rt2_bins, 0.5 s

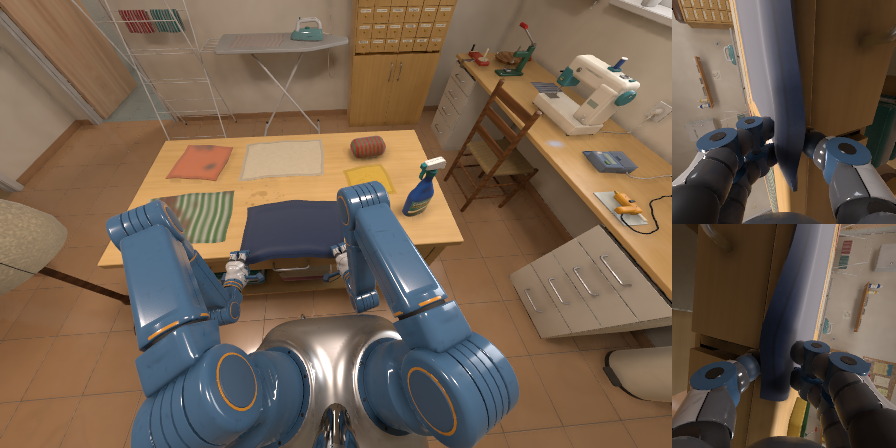R 427 -41 862, 89 27 -37, 35 11 93, 21, tips 0 -28 119, 15 15 115, -15 16 116. L 426 304 864, 93 0 -37, -37 0 -93, 15, tips 0 22 117, 15 -16 116, -15 -15 115. Camera 57 -4 1612, 55 -4 -83, -7 -100 0

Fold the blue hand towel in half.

0 126 128 131 128 128 128 255 128 128 129 128 128 128 128 128 128 126 128 131 128 128 128 255 128 128 128 128 128 128 128 128 128
